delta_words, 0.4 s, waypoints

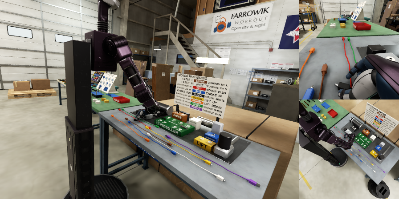R -72 439 1111, -61 77 -16, -26 0 97, 14, tips 13 21 104, 13 59 106, 5 36 62, -8 34 56, -18 33 50. Base. Camera 463, 2 24 97, 100 -8 0

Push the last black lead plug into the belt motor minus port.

R left 4 down 12 near 1 tipaway 0t499500500i499501500m500500500l500500500 B500500500
